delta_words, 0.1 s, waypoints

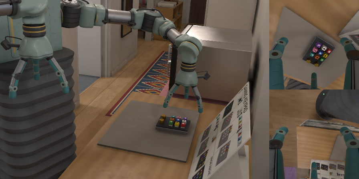R -263 371 893, 0 100 0, 65 0 76, 142, tips 0 -82 147, 71 41 147, -71 41 147. L 227 583 1268, -1 100 0, 71 0 -71, 142, tips 0 82 146, 71 -41 147, -71 -41 147. Base. Camera 690, 1 38 92, 100 -4 0

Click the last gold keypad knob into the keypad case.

R right 0 L right 20 up 5 away 10 ccw 10i500500500m500500500 B500500500
